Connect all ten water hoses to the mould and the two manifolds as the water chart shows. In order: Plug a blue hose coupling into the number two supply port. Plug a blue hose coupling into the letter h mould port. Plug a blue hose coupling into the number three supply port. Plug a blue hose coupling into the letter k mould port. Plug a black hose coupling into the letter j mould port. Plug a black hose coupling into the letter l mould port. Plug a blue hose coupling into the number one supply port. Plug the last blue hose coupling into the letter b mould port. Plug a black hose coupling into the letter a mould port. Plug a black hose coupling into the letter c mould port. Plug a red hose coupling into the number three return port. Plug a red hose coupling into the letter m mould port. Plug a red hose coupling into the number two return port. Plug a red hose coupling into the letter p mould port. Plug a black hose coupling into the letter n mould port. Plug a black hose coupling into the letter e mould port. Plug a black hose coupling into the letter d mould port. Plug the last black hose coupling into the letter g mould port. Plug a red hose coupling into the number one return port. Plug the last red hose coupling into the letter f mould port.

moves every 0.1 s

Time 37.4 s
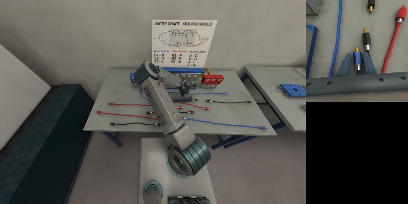C555 R584679388557582507512501401027e493578345 E500555

R501506501500500500473
R501506500
hold
R501504498500500501500
hold
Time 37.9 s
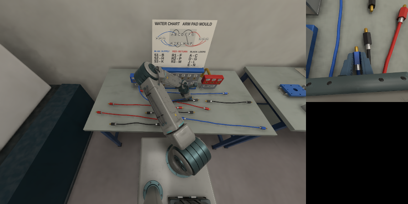C555 R584679388557581508512501401017e493578345 E500555

hold
R500495498
R498485498
R491471499499499500500
R483465498500497500500
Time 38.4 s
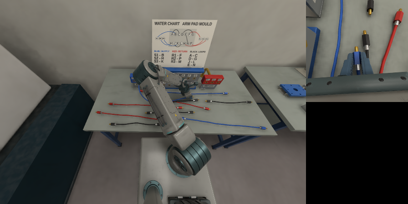C555 R582674387557582507513500401017e491574341 E500555

R476466499500491500500
R472472499500486500500
R470480499500484500500
R469485499500483500500
R470490500499482500500
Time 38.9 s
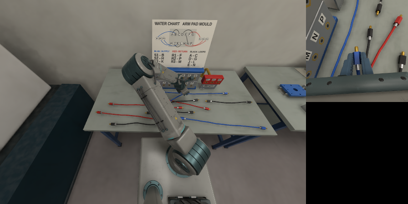C555 R568660387554582521536501407017e486558328 E500555

R470492501500483500500
R470495502500483500500
R470497503500483501500
R471499504500482501500
R471501504500483501500
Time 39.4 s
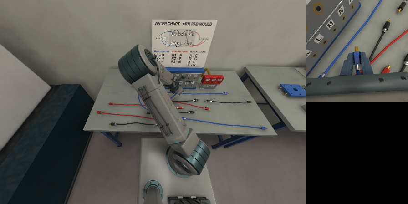C555 R552658388544582537563501423017e489546318 E500555

R472502504500483500500
R472502505500483500500
R473502506500482500500
R473501507500482501500
R473502507500482501500
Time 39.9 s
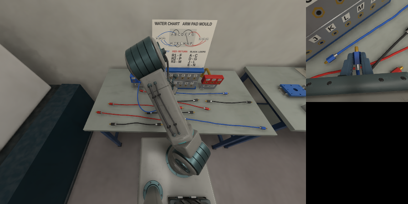C555 R538659391531582549584500446017e496540316 E500555

R473502508500483500500
R472503508500483500500
R471504509500483500500
R472509512500482501500
R473514516500482501500
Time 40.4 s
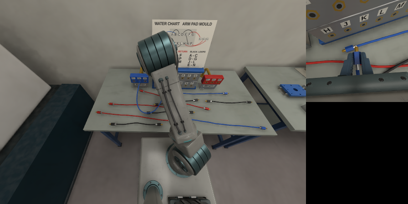C555 R523661396514582556597500475017e504538319 E500555

R476518518500484501500
R479518518500487500500
R484516514500490500500
R489512510500493500500
R495506505
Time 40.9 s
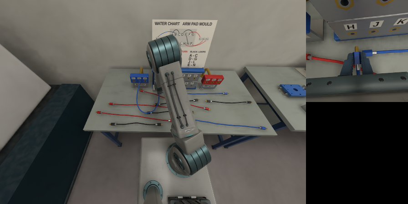C555 R513670403502582558600500497017e509544329 E500555

R498502502
R499500500
hold
hold
R500498502
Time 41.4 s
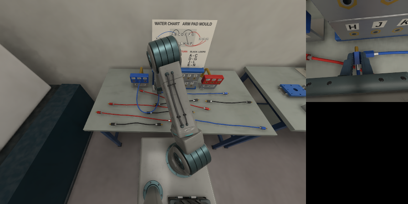C555 R513670404501582558600500497017e509545329 E500555

R499497504
R499497505
R499497505
R500497505
R500497505
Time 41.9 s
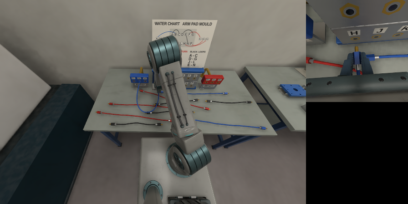C555 R512669406501582557600500497017e509544329 E500555

R499497505
R499498506
R500499506
R500500506
R500499506
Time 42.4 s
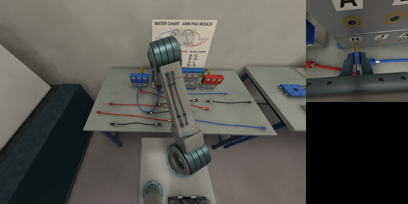C555 R512668410501582558600500497017e509545330 E500555

R500499506
R500499504
R500500503
R500500503
R501500503
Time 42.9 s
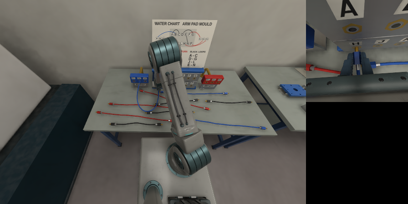C555 R512668412501582557600500497017e509546331 E500555

R500500503
R500500503500499500500
R500500504
R500500505
R500500505
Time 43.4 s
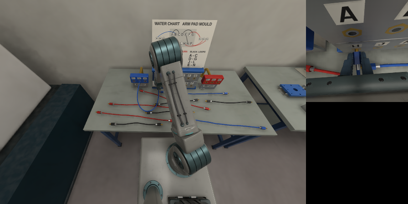C555 R512668413501582557600500498017e510546332 E500555

R500500505
R499500505
R499500505
R499500506
R499500507
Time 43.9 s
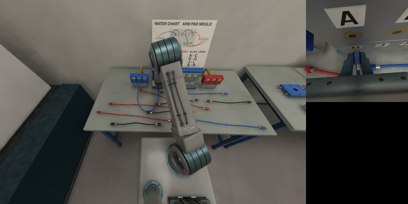C555 R512668414501583556600500497017e510546332 E500555

R499500508
R499500509
R500500501501500500500
R499500500
hold
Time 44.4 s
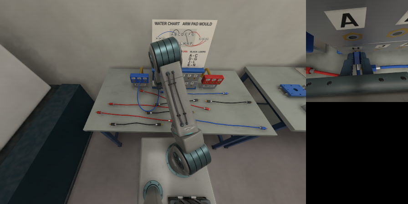C555 R512668414502582557600500497017e510546332 E500555

hold
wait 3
R499500502
R500500503
R500499504
R499499505501499501500
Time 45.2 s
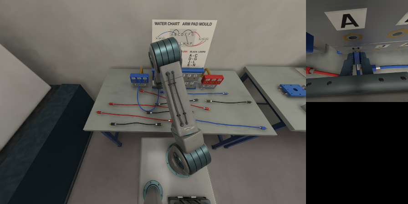C555 R512668414502583556600500497017e510547332 E500555

R499500507
R499500508
R499500508
R499500508
R499500508
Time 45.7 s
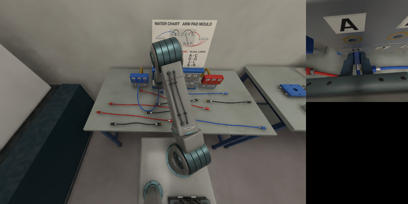C555 R512668415501583556600500498017e511547333 E500555

R500500509
hold
hold
R499500505
R499500502
R499500499
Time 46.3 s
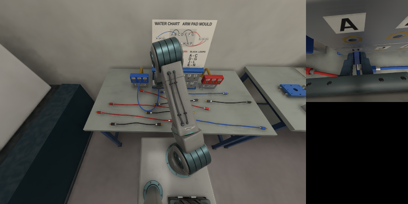C555 R512668415501582557600500498017e511547333 E500555

R500499498
R500499498500500500500
hold
hold
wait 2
R500500498500500500515
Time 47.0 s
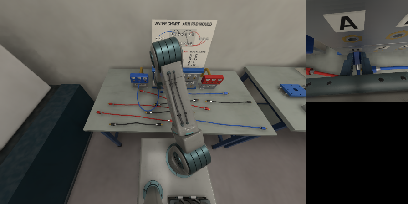C555 R512668414501582557600501498017e511547332 E500555

R500500499500500500513
hold
hold
hold
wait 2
R499492494500500500506
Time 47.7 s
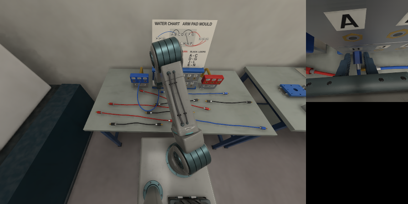C555 R512668414501582557600501498030e511547332 E500555

R498482487
R499471480
R503465476500501500500
R514463475500505500500
R524465476500510500500
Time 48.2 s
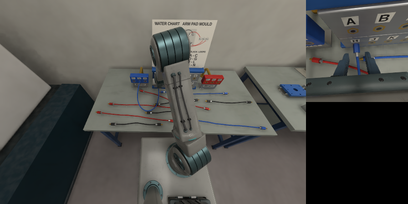C555 R514654404502582558600501495036e512535319 E500555

R533470481499514500500
R539475485499517500500
R544482488500518500500
R545488489500518499500
R548494493500517499500
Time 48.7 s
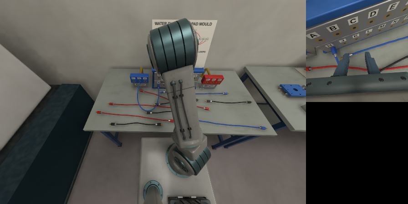C555 R534642396518582554594501467036e510528307 E500555

R550498495500516500500
R552501496500516500500
R552502494500515500500
R550502494500514500500
R551501495501514500500
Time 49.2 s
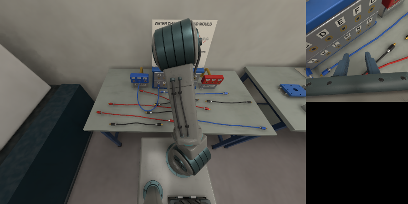C555 R558642393531582548583501445036e514530312 E500555

R551501496501514501500
R550502496501514501500
R550503496501513501500
R549503496501512500500
R549503495501512500500
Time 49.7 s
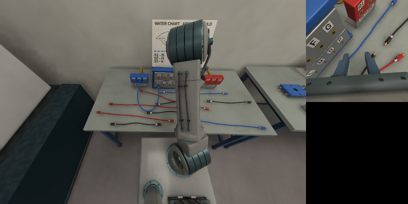C555 R587643391541582540566504425036e524532320 E500555

R549503496501512501500
R550504496501512501500
R551504496501512500500
R550505497501511500500
R549506499501511501500
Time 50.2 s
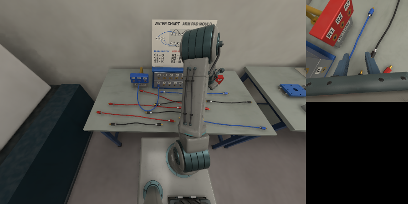C555 R613645389548582532548505412036e536538328 E500555

R548509501502511501500
R546512503502510500500
R545513504502510500500
R545513506502509500500
R544514508502508501500
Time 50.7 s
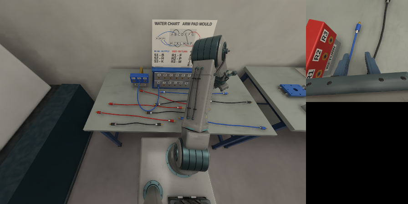C555 R638651391552581525531509405036e550548338 E500555

R543516509502507501500
R542519510502506500500
R541521512501505500500
R535521513501504500500
R529520512
